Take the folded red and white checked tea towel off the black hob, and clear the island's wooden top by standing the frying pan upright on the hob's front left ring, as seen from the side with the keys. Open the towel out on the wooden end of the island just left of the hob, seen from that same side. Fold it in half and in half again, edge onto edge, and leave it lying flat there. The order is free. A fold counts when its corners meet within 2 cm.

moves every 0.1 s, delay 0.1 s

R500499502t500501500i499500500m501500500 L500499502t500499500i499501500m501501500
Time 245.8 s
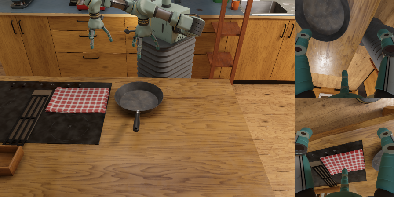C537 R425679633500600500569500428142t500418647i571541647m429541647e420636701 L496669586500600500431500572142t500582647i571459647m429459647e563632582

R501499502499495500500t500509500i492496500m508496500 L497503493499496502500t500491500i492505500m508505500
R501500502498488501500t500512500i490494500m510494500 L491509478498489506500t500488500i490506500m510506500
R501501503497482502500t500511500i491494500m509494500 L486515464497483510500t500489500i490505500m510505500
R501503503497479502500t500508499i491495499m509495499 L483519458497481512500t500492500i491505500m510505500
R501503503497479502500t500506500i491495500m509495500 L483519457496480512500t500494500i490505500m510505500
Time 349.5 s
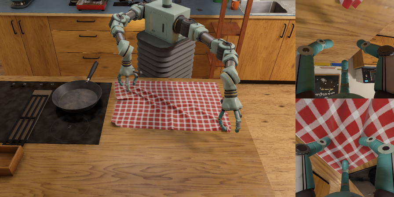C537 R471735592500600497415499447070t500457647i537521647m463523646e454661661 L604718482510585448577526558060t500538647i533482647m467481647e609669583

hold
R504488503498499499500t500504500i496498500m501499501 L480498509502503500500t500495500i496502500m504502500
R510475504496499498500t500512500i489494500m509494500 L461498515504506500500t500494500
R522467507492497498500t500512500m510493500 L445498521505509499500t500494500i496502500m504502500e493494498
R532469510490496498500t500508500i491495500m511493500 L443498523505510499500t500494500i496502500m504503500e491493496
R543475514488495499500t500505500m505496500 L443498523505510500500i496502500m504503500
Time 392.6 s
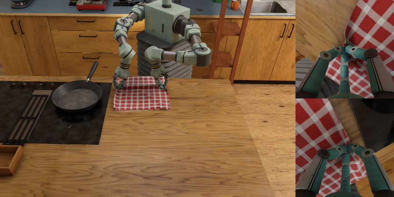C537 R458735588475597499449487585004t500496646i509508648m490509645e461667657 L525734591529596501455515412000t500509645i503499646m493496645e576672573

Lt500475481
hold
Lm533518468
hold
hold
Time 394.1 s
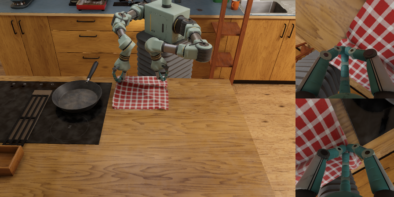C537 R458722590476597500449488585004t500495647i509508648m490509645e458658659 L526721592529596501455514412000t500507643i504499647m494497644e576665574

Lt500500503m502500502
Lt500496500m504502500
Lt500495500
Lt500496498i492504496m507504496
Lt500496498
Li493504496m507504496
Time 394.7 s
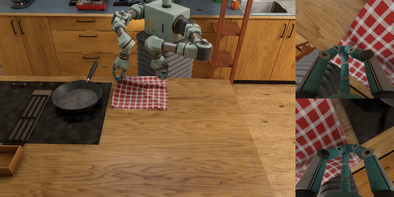C537 R458720590476597500449487585004t500495647i509507648m490509645e458656660 L526720593529596501455515412000t500508647i506496648m493497648e576664574

R500500502 L501499501500501502500t500501499i498501497m502501498
R501501502 L501500500500501505500t500511500i509495499m491495499
R502503502 L502501500500502507500t500518500i517490499m484490499
R502504503 L503503500499502508500t500517500i517490500m484490500
R502506503 L503505500499502508500
R502507503 L503507499500502508500
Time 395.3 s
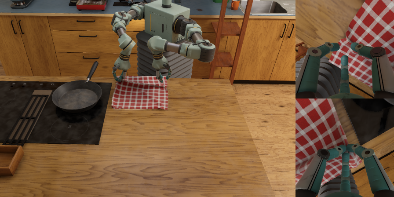C537 R459722590476597500449487585004t500495647i509507648m490509645e459657660 L526721592521598500452511413033t500526647i521488647m480488647e580665574

R502507502 L502509499500502508500
R503507502 L502511500500502507500
R502506502 L502513500500502506500
R502506502 L502513501500501505500
R502506502 L501513501500501503500
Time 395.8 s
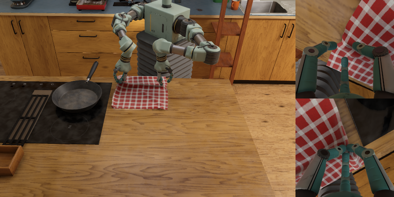C537 R460725590476597500449487585004t500495647i509507648m490509645e459659659 L527726591511599500449506414040t500528647i524486647m476486647e588669575

R502505502 L501513502
R501504502 L500513501
R501502502 L500512501
L500510501
L500508502
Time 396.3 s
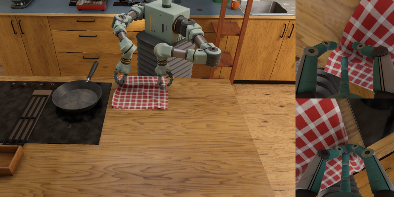C537 R460728590476597500449487585004t500495647i509507648m490509645e459661659 L527732591509600500448505415040t500528647i524486647m476486647e590673576

hold
L500501502
Lm499500500
hold
hold
Lm499499500
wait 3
L500499502
L500500503t500501500
L500501503m499500500
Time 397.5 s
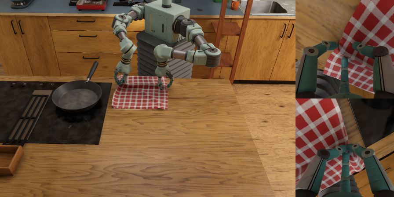C537 R460728590476597500449487585004t500495647i509507648m490509645e459661659 L527734591509600500448505415040t500528647i524486647m476486647e590674576

L500502503
hold
Lm498499501
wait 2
Lt500487502m509505502
Lt500482499m513508498
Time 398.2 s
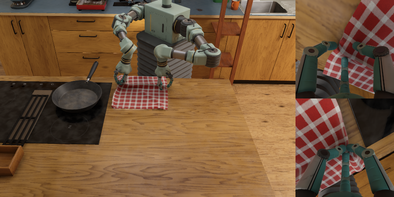C537 R460728590476597500449487585004t500495647i509507648m490509645e459661659 L527734592508600500448504415040t500528646i524486647m477486646e590674576

Lt500480497m514509497
Lt500479493m516509494
Lm515509493
Lm513510493
R500498503
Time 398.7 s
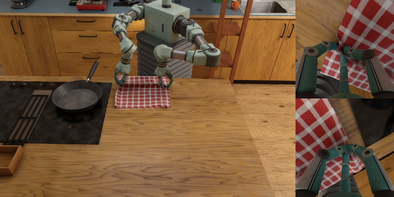C537 R460728590476597500449487585004t500495647i509507648m490509645e459661659 L527735592508600500448504415015t500506645i524486647m491491645e590674576

Lt500492495
hold
R500499502
hold
hold
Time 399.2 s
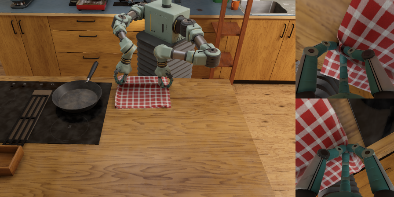C537 R460728590476597500449487585004t500495647i509507648m490509645e459660659 L527735592509600500448504415015t500506645i524486647m491491645e590674576

hold
hold
hold
hold
hold
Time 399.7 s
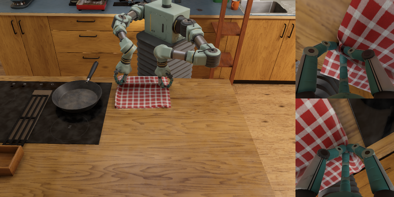C537 R460728590476597500449487585004t500495647i509507648m490509645e459661659 L527735592509600500448505415015t500506645i524486647m491491645e590674576

hold
hold
R500493503 L501491503
R500487504 L501481504
R500482505 L500473505
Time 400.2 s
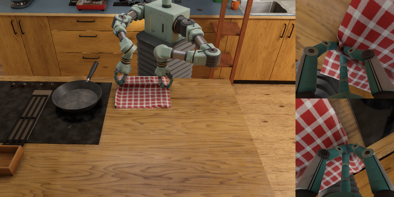C537 R460728590476597500449487585004t500495647i509507648m490509645e459660659 L527735592509600500448505415015t500506645i524486647m491491645e590674576

R500481506 L500470506
R500481506 L499470506
R500481506 L500471506
R500482506 L500471505
R500483505 L500473505
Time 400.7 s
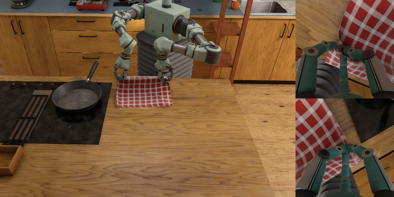C537 R460720592476597500449487585004t500495647i509507648m490509645e457655660 L527723594509600500448504415015t500506645i524486647m491491645e589669575

R500488504 L500480504
hold
hold
hold
hold
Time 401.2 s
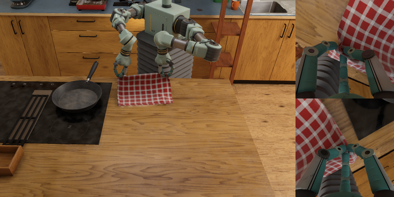C537 R460716593476597500449487585004t500495647i509507648m490509645e457652661 L527716594509600500448504415015t500506645i524486647m491491645e588665575

hold
hold
hold
hold
hold
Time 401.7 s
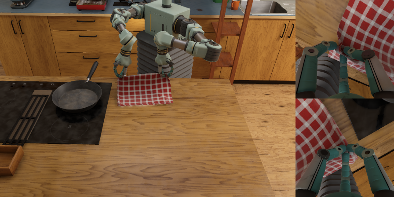C537 R460716592476597500449487585004t500495647i509507648m490509645e457652661 L527716594509600500448505415015t500506645i524486647m491491645e588665575

hold
hold
hold
R500498493495499498500 L500499492
R500499483489499496500 L500499482
R500500475485498494500 L500500474
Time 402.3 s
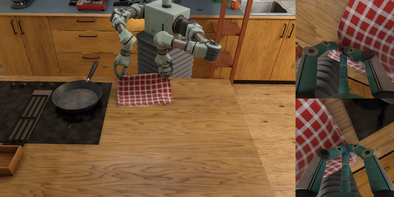C537 R460716591477597497449490585004t500495647i509507648m490509645e457652661 L527716593509600500448505415015t500506645i524486647m491491645e588665575

R500501474485498494500 L499500473
R500503476486498494500 L499502475
R500505478487499495500 L499505478
R500509482489499495500 L500509481
R500512484491499495500 L500512484
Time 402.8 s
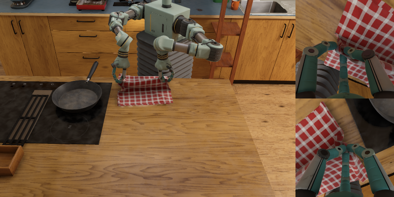C537 R460718579485596477447512584004t500495647i509507648m490509645e453657662 L526718582509600500448505415015t500506645i524486647m491491645e591665576

R500515487493499495500 L500514486
R500516488494499496500 L500516488
R501517489494499496500 L500517488
R501516490494499496500 L500516489
R500511494496499497500 L500511493
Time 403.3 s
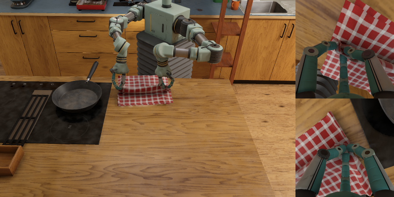C537 R461725572492594467447524581004t500495647i509507648m490509645e452665661 L526725575509600500448505415015t500506645i524486647m491491645e591668576

hold
hold
hold
hold
L500498501
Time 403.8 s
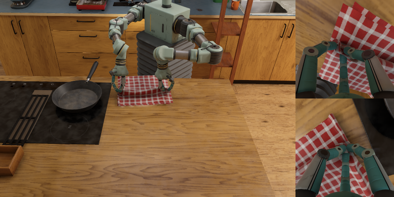C537 R461727570494593465447527580004t500495647i509507648m490509645e452668661 L526727573509600500448505415015t500506645i524486647m491491645e591670576

Rt500517490 Lt500505500i492505500m496502501
Rt500510493i485489488m512491492 Lt500523502i496502500m485497502
Rt500495498i499497495m500497498 Lt500525502m483495502
Rt500483500i510503498m491503501 Lt500516501m488495501
Rt500482501i513506500m489504502 Lt500501500m497498500
Rt500485501i513507501m489505502 Lt500495500m502500500
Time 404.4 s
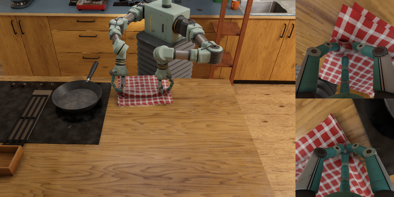C537 R461727570494593465447527580009t500489646i510506645m488507645e452668661 L526727573509600500448505415037t500529647i520488647m477488647e591669576

Rt500495500i506503501m495503501
Rm499501500
hold
L500498502
R500497503 L500497502
R500492503 L500492502500501500500
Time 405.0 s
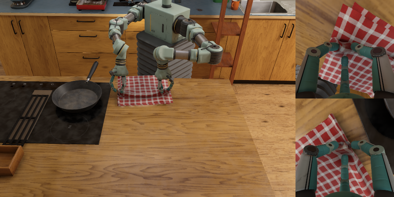C537 R461727570494593465447527580033t500476647i521512647m479512646e452668661 L526727573509600500448505415032t500524647i520488647m479488647e591669576

R500486505 L500487502500502500500
R501478508 L499479501500504500500
R501473512501499500500 L499474501500507500500
R499472519503496500500 L495471499500511500500
R498475528505493500500 L490473497500514500500
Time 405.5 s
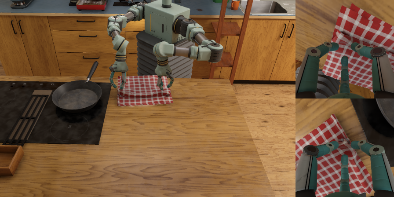C537 R461720573494594465446527580033t500476647i521512647m479512646e450664663 L526720573509600500443505418032t500524647i520488647m479488647e591667576

R496482538508489501500 L482479493500518500500
R495489545510485501500 L476486491500520500500
R494495551512483501500 L471492488500521500500
R495499553513482501500e476493519 L469496487500522501500
R495502553514482501500 L467498486500522501500
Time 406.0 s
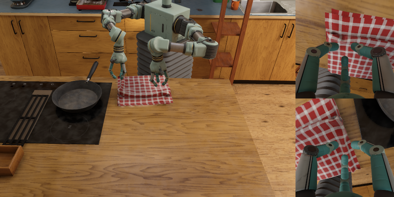C537 R459715590499597477431516571033t500476647i521512647m479512646e440656670 L517713569508600498423505436032t500524647i520488647m479488647e583661575

R496505551513482501500 L467499486500523501500
R496509548512484501500 L467499485499522500500
R496513545511485501500 L467499485499523500500
R497513538510488501500 L467498486499522501500
R498511530508491501500 L467498486500523501500
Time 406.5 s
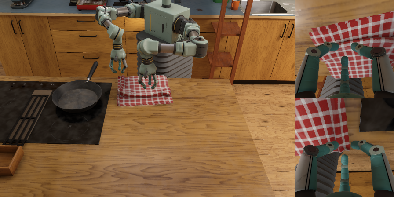C537 R457718611500600495415503553033t500476646i521512647m479512646e430653679 L502714562507600495406505466032t500524647i520488647m479488647e570659574

R499506518504494500500 L467498486500522501500
L466499486500523500500
L465501487500522500500
L463503489500523501500
L461505491499523501500
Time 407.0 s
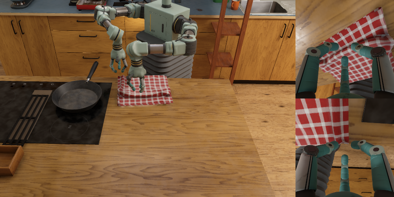C537 R456721617500600500412500547033t500476646i521512647m479512646e428654681 L487714555505600494400505499032t500524647i520488647m479488647e555657575

L460507492499523501500
L458509493499522501500
L458511494500522501500
L457511495500522501500
L459511495500522500500
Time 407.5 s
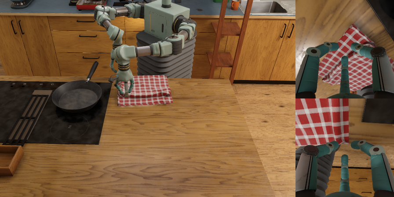C537 R456721617500600500412500547033t500476646i521512647m479512646e428654681 L469718551501600494406503533032t500524647i520488647m479488647e537658579

L470507497499516500500
hold
hold
L502498502
L502498502500500501500
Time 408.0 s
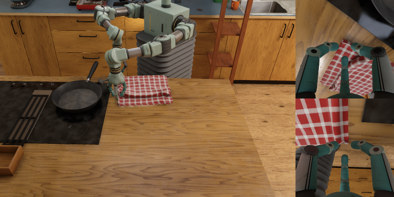C537 R456721617500600500412501547033t500476646i521512647m479512646e428654681 L459721549500600493413504549032t500524647i520488647m479488647e523661586

hold
hold
hold
R499499502
hold
hold
